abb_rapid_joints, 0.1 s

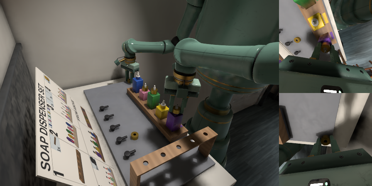R joints -5 17 16 95 56 -114 5, 304 -416 27, 0 0 -100, 34 -94 0, 29. L joints 68 20 -101 104 -144 93 115, 334 42 137, 0 0 -100, -80 60 0, 29. Torso joints 511. Base. Camera 687 368 493, -42 -73 -54, -88 48 4
T_ROB_R: MoveAbsJ [-4.9,17.0,15.7,95.4,55.8,-114.4,4.5], vmax, fine, tool0;
T_ROB_R: g_MoveTo 28.8;
T_ROB_L: MoveAbsJ [68.5,19.8,-101.4,104.5,-144.2,92.8,114.9], vmax, fine, tool0;
T_ROB_L: g_MoveTo 29.1;
Set_torso [511.1];
Set_base [0.0,0.0,0.0];

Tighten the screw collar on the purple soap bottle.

T_ROB_R: MoveAbsJ [-4.8,17.0,15.7,95.3,55.7,-114.3,4.5], vmax, fine, tool0;
T_ROB_R: g_MoveTo 0.0;
T_ROB_L: MoveAbsJ [72.6,18.8,-106.3,104.5,-139.5,87.7,92.0], vmax, fine, tool0;
T_ROB_L: g_MoveTo 0.1;
Set_base [0.2,0.2,0.0];
